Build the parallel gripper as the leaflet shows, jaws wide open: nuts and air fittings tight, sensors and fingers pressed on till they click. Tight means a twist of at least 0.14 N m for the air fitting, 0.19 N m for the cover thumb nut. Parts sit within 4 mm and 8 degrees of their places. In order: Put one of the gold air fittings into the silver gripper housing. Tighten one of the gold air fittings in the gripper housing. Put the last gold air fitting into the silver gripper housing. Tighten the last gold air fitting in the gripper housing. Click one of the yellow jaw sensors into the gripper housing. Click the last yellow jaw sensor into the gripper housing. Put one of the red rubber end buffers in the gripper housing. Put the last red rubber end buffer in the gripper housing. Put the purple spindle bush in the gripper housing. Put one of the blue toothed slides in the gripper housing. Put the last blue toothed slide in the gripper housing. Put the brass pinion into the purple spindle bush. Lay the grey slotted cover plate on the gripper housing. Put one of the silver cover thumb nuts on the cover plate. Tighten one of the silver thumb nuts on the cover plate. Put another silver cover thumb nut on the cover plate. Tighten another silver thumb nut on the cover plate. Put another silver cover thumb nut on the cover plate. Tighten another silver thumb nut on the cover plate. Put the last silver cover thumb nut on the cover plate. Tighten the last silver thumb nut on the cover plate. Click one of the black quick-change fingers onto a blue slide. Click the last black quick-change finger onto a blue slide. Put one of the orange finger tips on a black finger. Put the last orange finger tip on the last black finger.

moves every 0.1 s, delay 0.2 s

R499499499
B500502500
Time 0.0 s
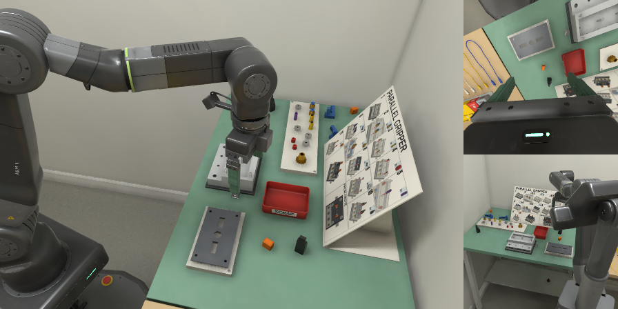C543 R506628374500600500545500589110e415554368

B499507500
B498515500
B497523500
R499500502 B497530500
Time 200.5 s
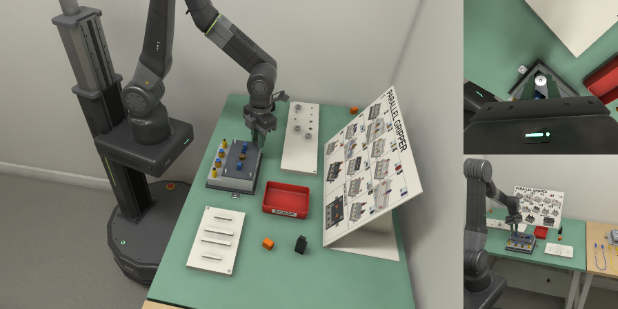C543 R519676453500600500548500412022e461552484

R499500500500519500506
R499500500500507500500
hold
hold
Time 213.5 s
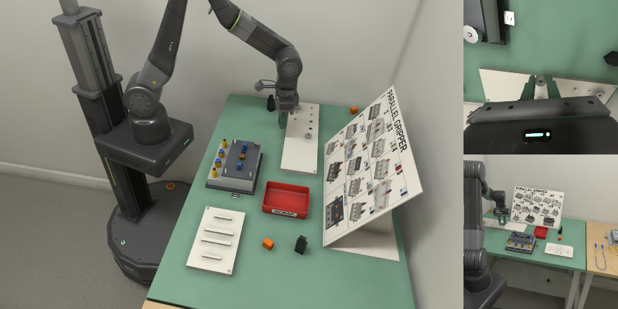C543 R539676478501600501493499600022e471556494

R467492483500468501500
R467493483500469501500
R466492482499469500500
R464491482499468500500
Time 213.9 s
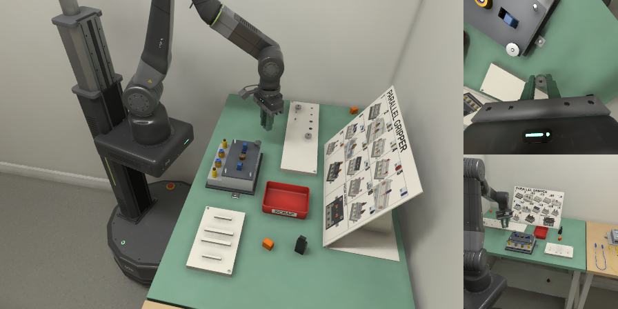C543 R525672470501600501448500585022e459551491

R462491481500469500500
R463493480500472500500
R470500484500479500500
R479506490499486500500
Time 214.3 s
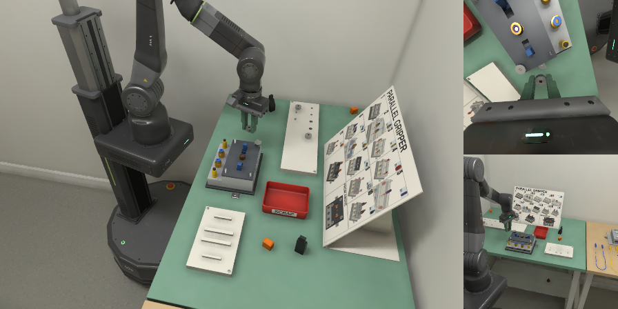C543 R510668462501600501415500552022e447548490

R489507495499493501500
R496504499
R500502501500500500500
R500502501
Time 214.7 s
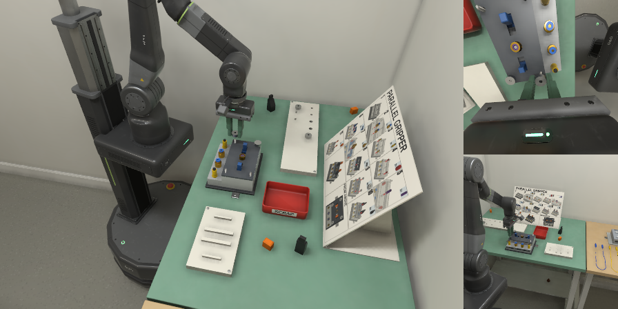C543 R500670457500600500405500531022e442546489

hold
hold
hold
hold
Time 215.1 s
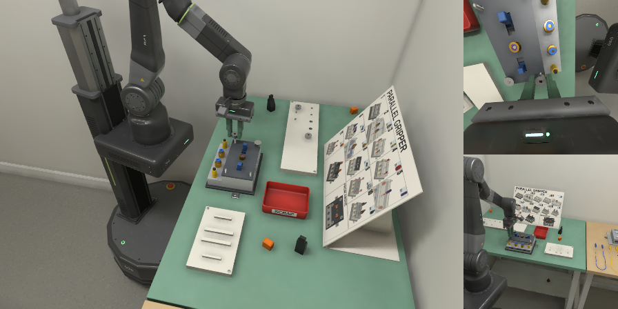C543 R500671457500600500405500531022e443547489

hold
R500500500
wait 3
R500501500
R500503500
R499505501
R499506501
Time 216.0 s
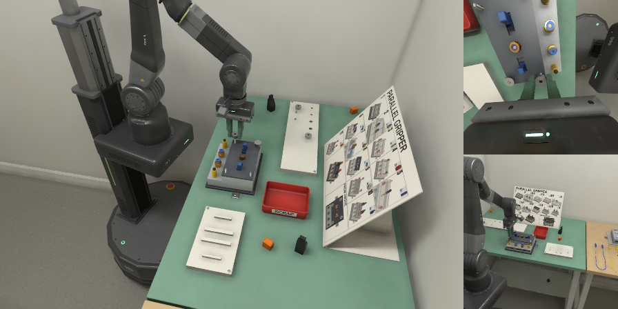C543 R500671457500600500405500531022e443547489

R499505500
R499505500
R499505500
R500506500
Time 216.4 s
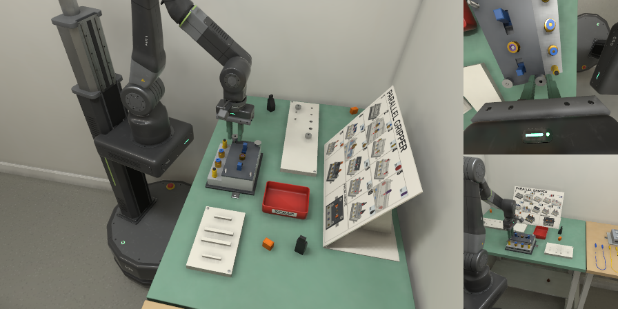C543 R500674457500600500405500531022e445547488

R499506500
R499505501
R499500500
hold
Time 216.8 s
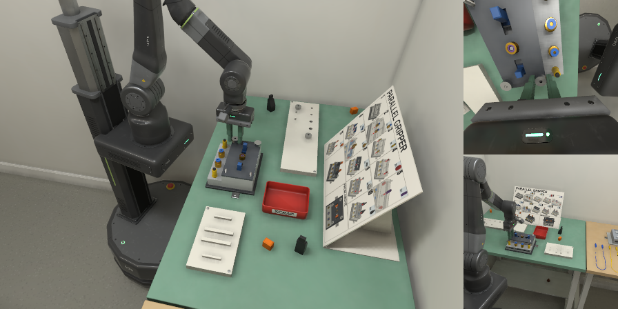C543 R500676457500600500405500531022e447548488

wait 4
R499500501500513500500
R499500501500528500500
R499500501500543500500
R499500501500553500500
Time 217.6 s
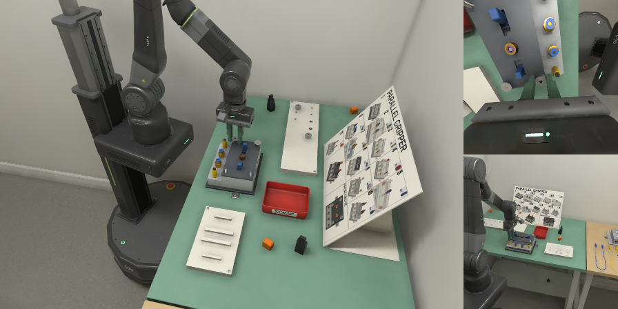C543 R500676457501600500408500538022e447548488

R499500500500558500500
R499500500500558500500
R499500501500558500500
R499500501500558500500
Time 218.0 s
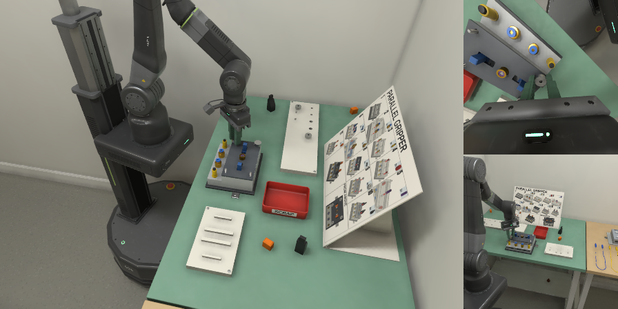C543 R500676457500600500458500591022e447548488

R499500501500559500500
R499500501500559500500
R500500501500558500500
R500500501500558500500
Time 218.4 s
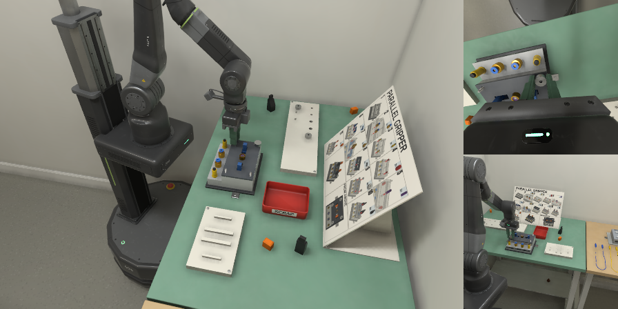C543 R500676457500600500543500590022e447548488

R500500501500559500500
R500500501500559500500
R500500501500558500500
R500500501500558500500
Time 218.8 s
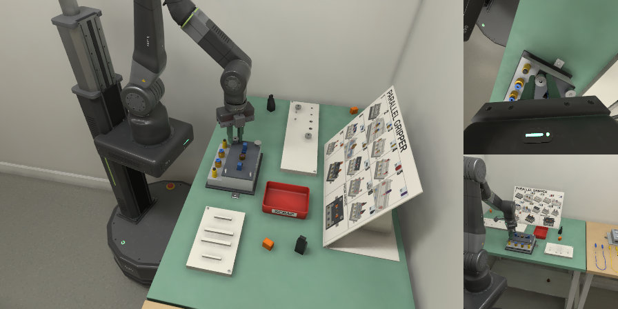C543 R500676457500600500597500525022e447548488

R500500501500558500500
R500500501500558500500
R500500500500559500500
R500500500500557500500
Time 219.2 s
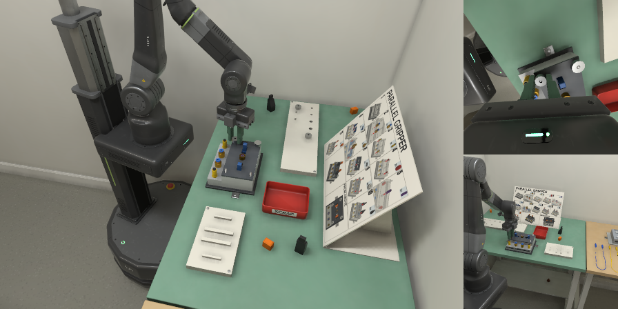C543 R500676457500600500581500442022e447548488

R500500500500547500500
R500500500500535500515
R500500500500520500507
hold
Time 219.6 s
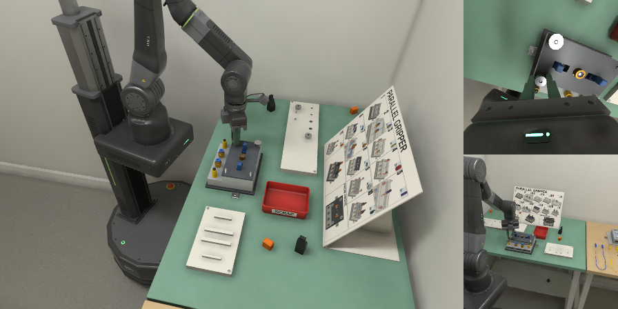C543 R500676457499600500514500401022e447548487

hold
hold
hold
R500499500500498500500
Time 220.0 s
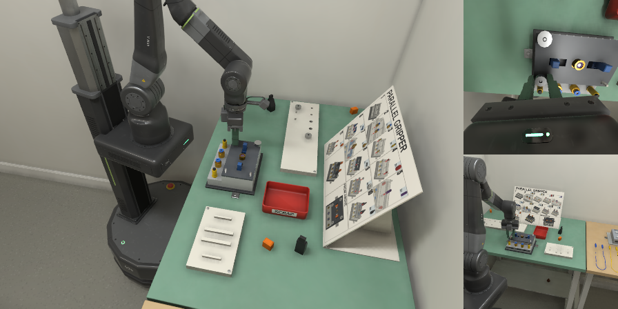C543 R500676457500600500496500400034e447548487

R500499500500487500500
R499499500500473500500
R498499501500458500500
R498499501500447500500
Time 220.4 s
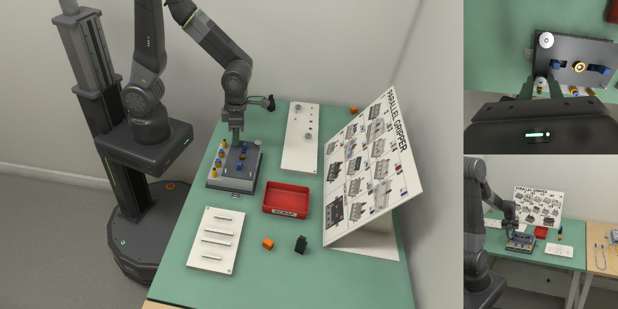C543 R501676457499600500504500400029e448548487

R499499500500442500500
R500499499500442500500
R500499500501442500500
R499499500501442500500
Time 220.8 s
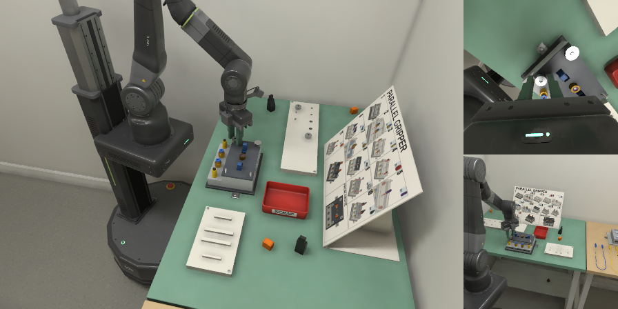C543 R500676457499600500570500429029e447548488

R499499500500441500500
R499500500500441500500
R499500500500442500500
R499500500500442500500
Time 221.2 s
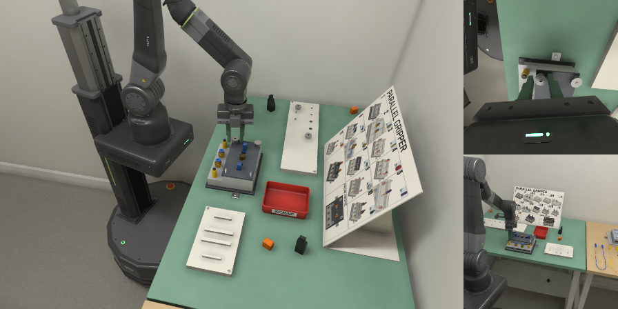C543 R500675457500600500600500509029e447548488

R500499501500442500500
R500499501500442500500
R499500500500441500500
R499500500500441500500
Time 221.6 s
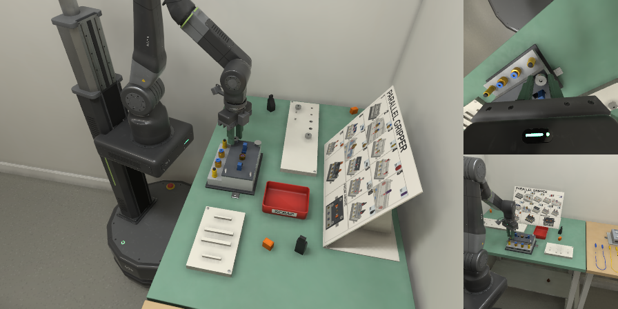C543 R500675457500600500557500582029e446548488

R500500500500442500500
R500500500500442500500
R499500500500442500500
R499500500500442500500
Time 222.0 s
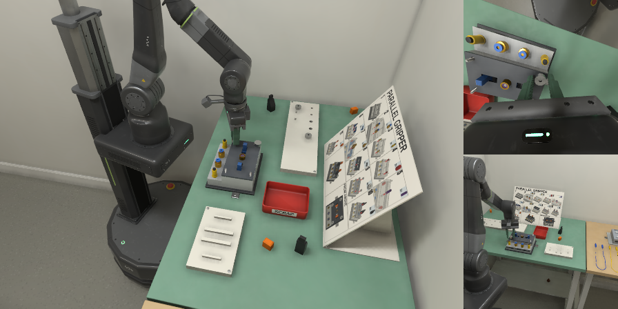C543 R500675458500600500473500596029e446548488

R500500500500441500500
R500500500500441500500
R499499500500442500500
R499499500500442500500
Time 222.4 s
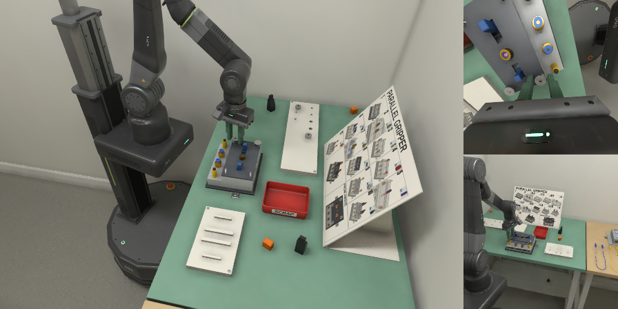C543 R500675458500600500409500541029e447548488

R499499500500442500500
R500500500500443500500
R500500500500452500500
R500500500500465500471
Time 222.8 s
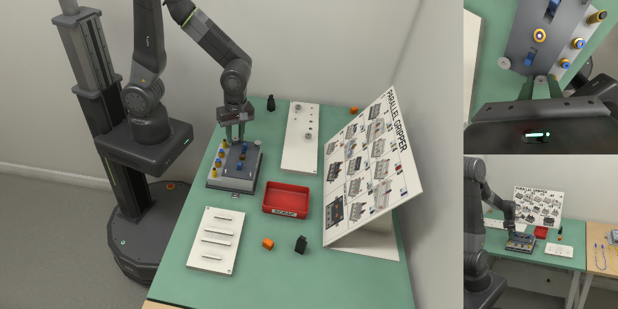C543 R500675457500600500410500456029e447548488

R499500500500481500500
hold
R499499500500499499500
hold
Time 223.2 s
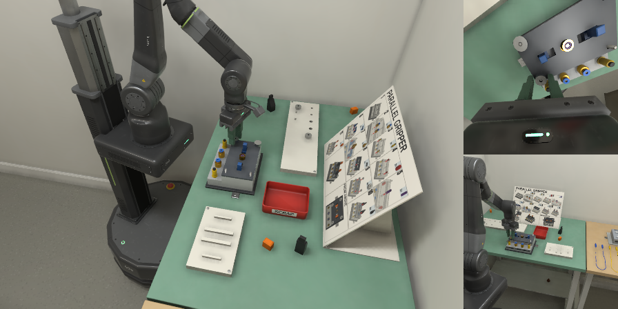C543 R500675457499600500446500416029e447548488

hold
hold
hold
R500499500500514500500
R500499501500529500500
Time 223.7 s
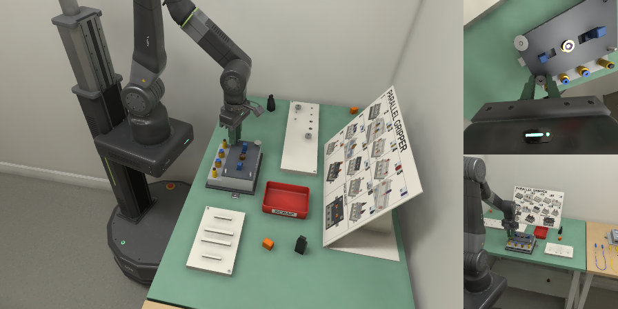C543 R500675457500600500447500415022e447548488

R500499501500542500500
R499499501500553500500
R499499501500558500500
R499499501500558500500
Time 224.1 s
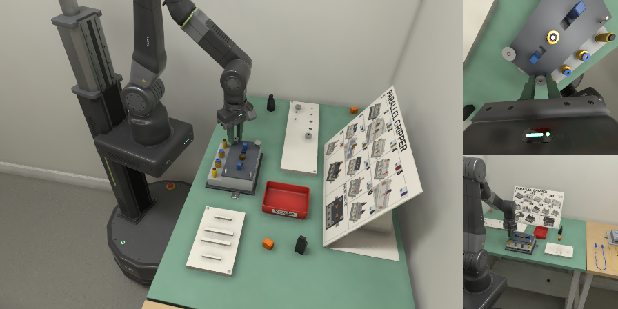C543 R500675457500600500413500450022e447548488

R499499501500558500500
R499499501500558500500
R499500500500559500500
R499500500500559500500
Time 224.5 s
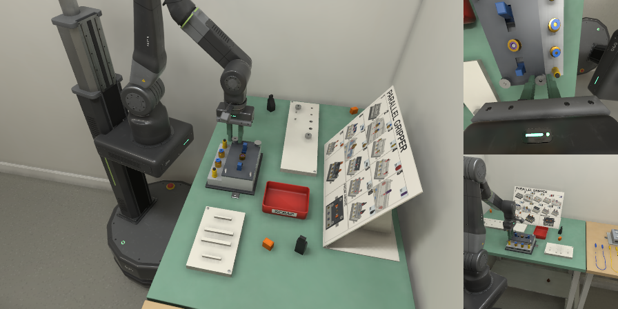C543 R500676457500600500406500535022e447548488

R499500501500558500500
R499500501500558500500
R499499501500558500500
R499499501500558500500
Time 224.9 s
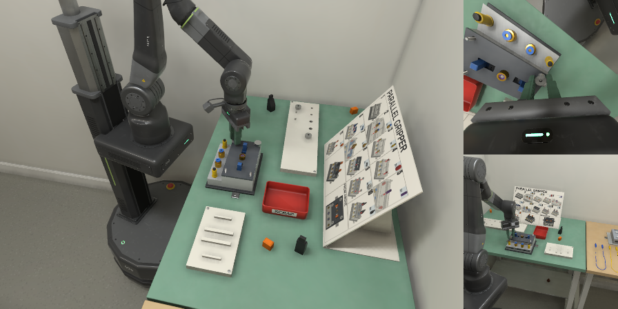C543 R500676457500600500467500594022e447548488

R499499501500559500500
R499499501500559500500
R499499501500558500500
R499499501500558500500
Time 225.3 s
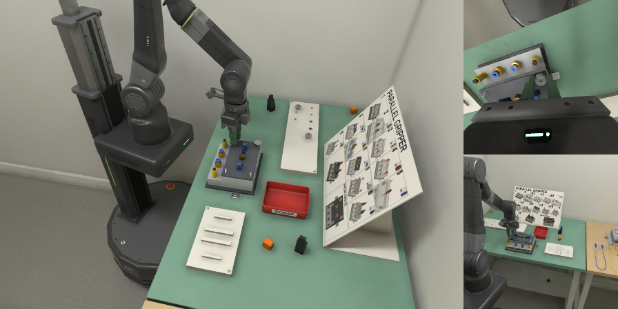C543 R500676457500600500552500585022e447548488

R499499501500559500500
R499499501500559500500
R499499501500558500500
R499499501500558500500
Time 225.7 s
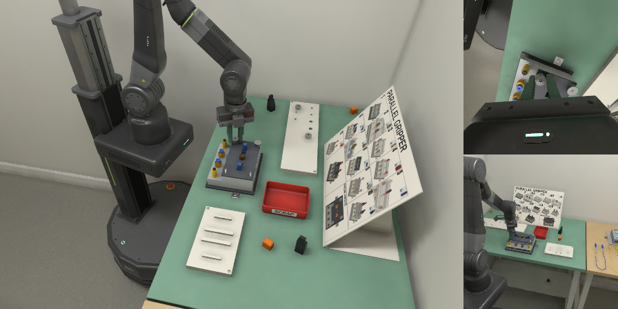C543 R500676457500600500599500514022e447548488

R499499501500558500500
R499499501500558500500
R500499501500559500500
R500499501500557500500
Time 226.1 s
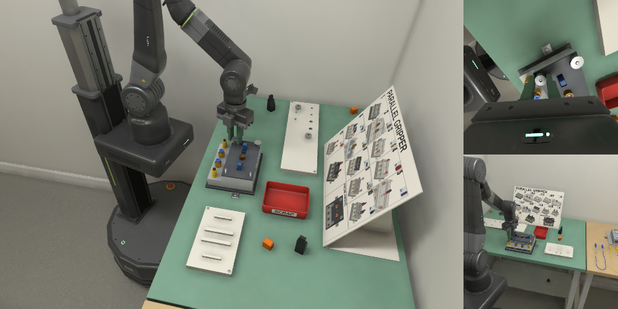C543 R500676457500600500575500433022e447548488

R500499501500547500500
R500499501500535500515
R500499501500520500506
hold
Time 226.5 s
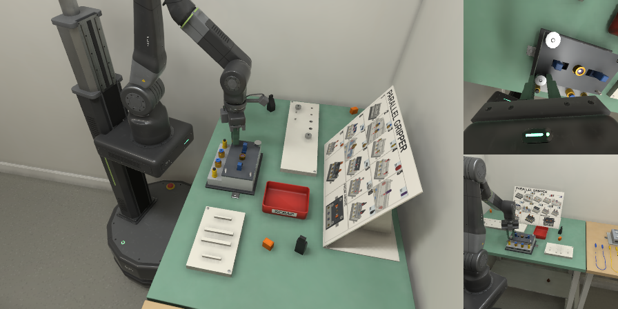C543 R500676457500600500508500400022e447548488

hold
hold
hold
R499500500500498500500
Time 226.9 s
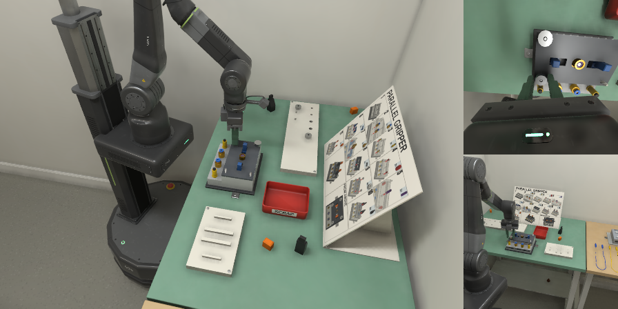C543 R500676458500600500496500400028e447548488

R499500500500486500500
R499499500500472500500
R499499500500458500500
R499500500500448500500
R500500500501443500500
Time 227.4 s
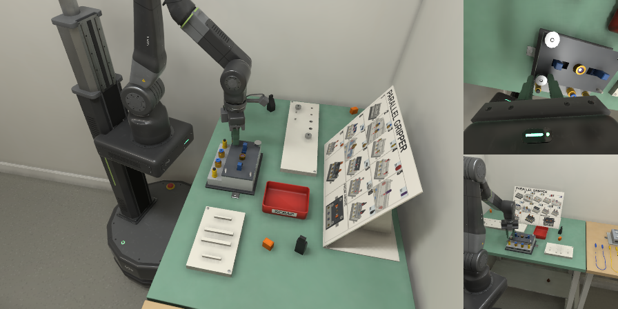C543 R500675458500600500517500402028e447548488

R500500500501441500500
R500500500500441500500
R500500500500442500500
R500499500500442500500
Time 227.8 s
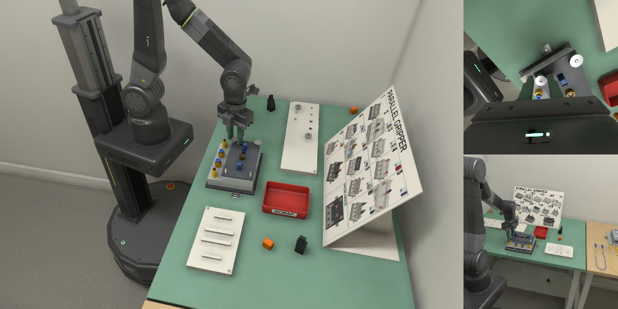C543 R500676457500600500584500446028e447548488

R499499500500442500500
R499500500500442500500
R499500500500441500500
R500500501500441500500
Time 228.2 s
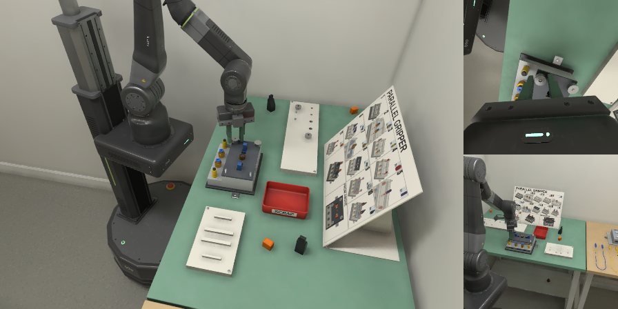C543 R500675457500600500595500530028e447548488

R500499501500442500500
R499499500500442500500
R499499500500442500500
R499500500500442500500
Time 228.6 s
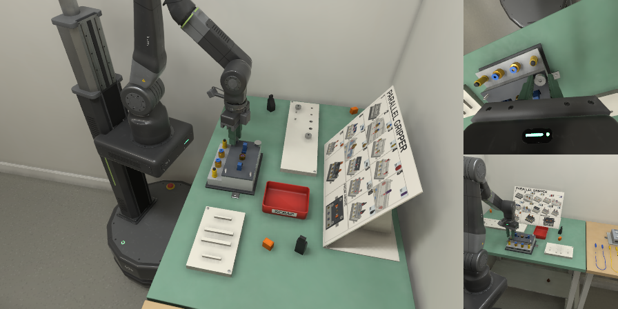C543 R500676458500600500537500593028e447548488

R500500500500441500500
R499500500500441500500
R499500500500442500500
R500500500500442500500
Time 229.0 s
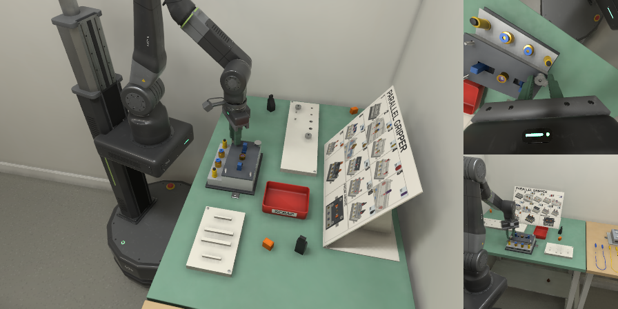C543 R500675458500600500452500588028e447548488

R500500500500442500500
R500499500500442500500
R500499500500441500500
R500500500500441500500
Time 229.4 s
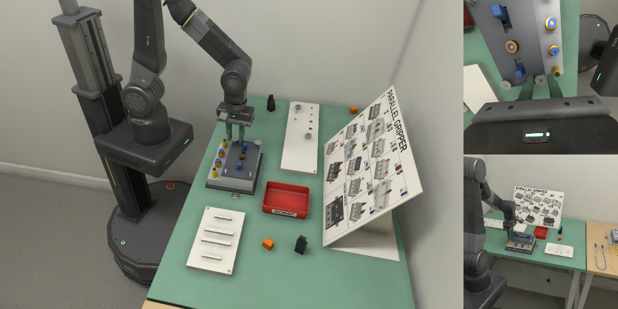C543 R500676458500600500402500519028e447548488

R499500500500444500500
R499500500500453500500
R499499500500464500471
R499499500501480500500
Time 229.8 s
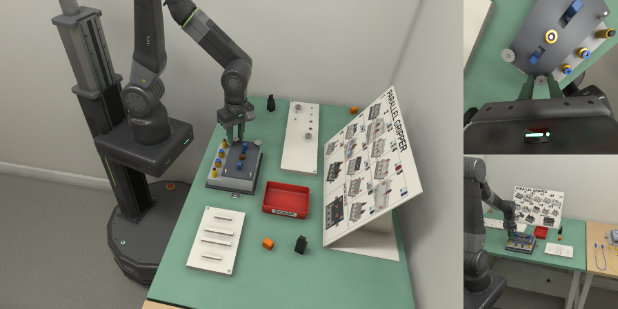C543 R500676458499600500422499438028e447548488

hold
R500500500500500499500
hold
hold
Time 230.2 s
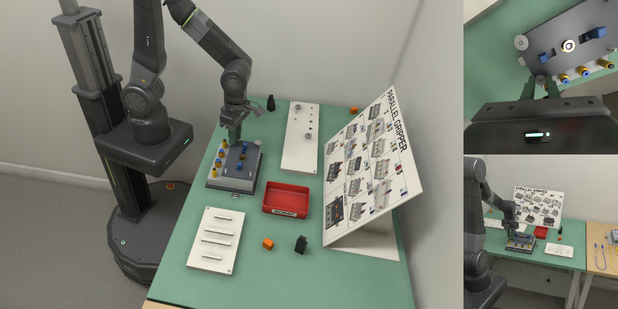C543 R500675457499600500447500415023e447548488

R500500501500514500500
R500500501500529500500
R500500500500542500500
R500500500500553500500
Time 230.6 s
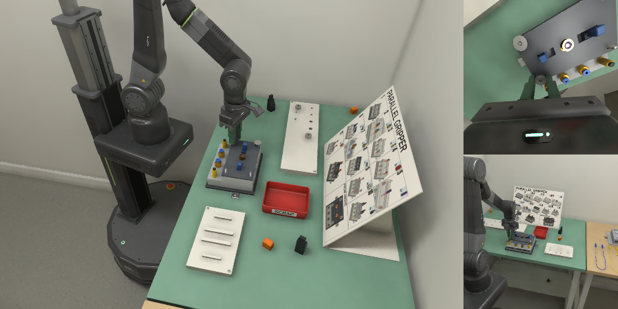C543 R500675457500600500440500420022e447548488

R500500500500558500500
R500500500500558500500
R500500500500558500500
R500500500500558500500
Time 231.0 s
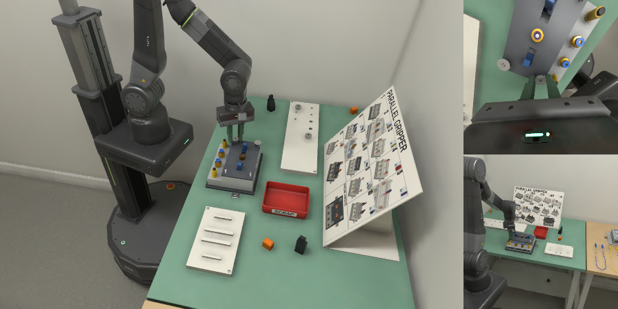C543 R500675458500600500402500481022e447548488

R500500500500559500500
R499500500500559500500
R499500500500558500500
R499500500500558500500
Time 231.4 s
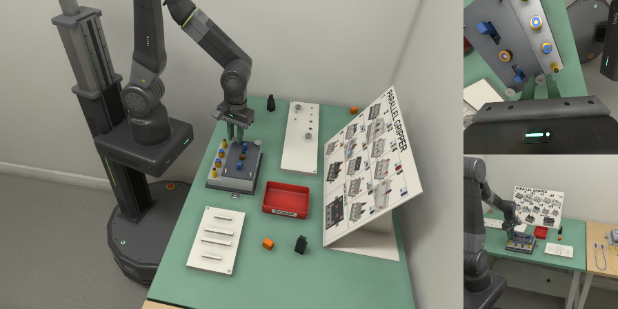C543 R500676458500600500423500563022e447548488

R499500500500558500500
R499500500500559500500
R499500501500559500500
R499500501500558500500
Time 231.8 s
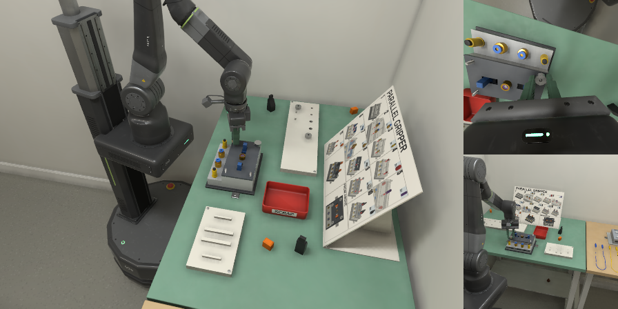C543 R500676457500600500499500600022e447548488

R499500501500558500500
R499500501500558501500
R499500501500558501500
R499500501500559500500
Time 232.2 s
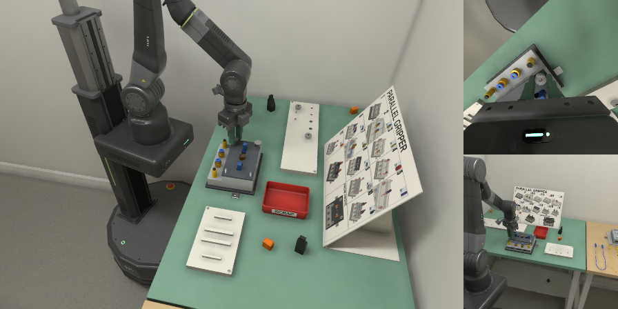C543 R500676457500600500576500564022e447548488

R499500501500559500500
R499500501500558500500
R500500501500558500500
R500500501500559500500
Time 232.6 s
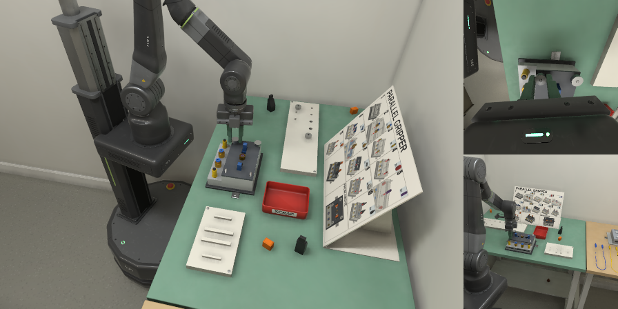C543 R500676457500600500598500482022e447548488

R500500501500559500500
R500500501500556500500
R500500501500547500500
R500500501500535500514
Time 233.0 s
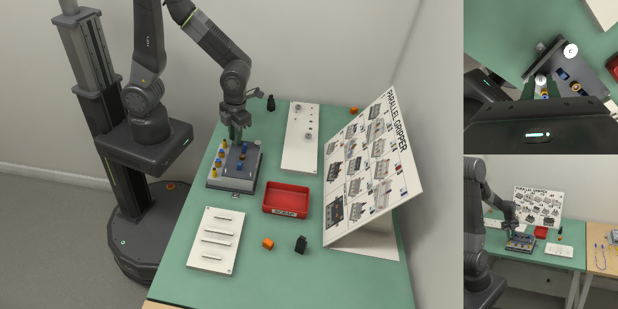C543 R500676457500600500549500413022e447548488

R500500501500520500506
hold
hold
hold
